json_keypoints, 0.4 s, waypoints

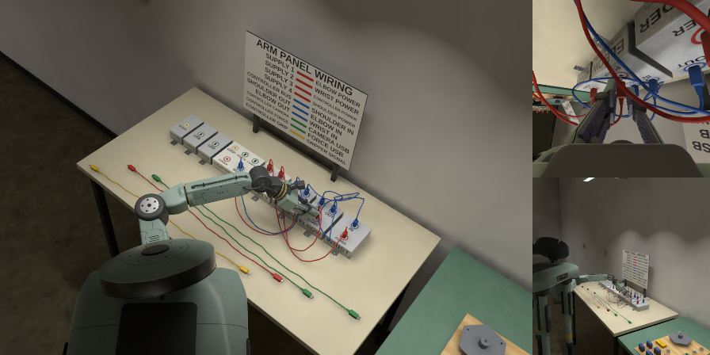R 675 -447 92, -3 -77 -64, 100 -4 1, 15. Base. Camera -503 -146 1586, 66 -7 -74, -5 -100 6
{"arm": {"points": [678.5, -355.0, 169.3, 657.5, -446.3, 92.3, 692.4, -447.8, 92.5]}, "base": [0.0, 0.0, 0.000]}

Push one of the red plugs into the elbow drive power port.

{"arm": {"points": [678.3, -354.8, 155.3, 664.7, -446.4, 78.3, 684.7, -447.3, 78.4]}, "base": [0.1, 0.1, 0.000]}
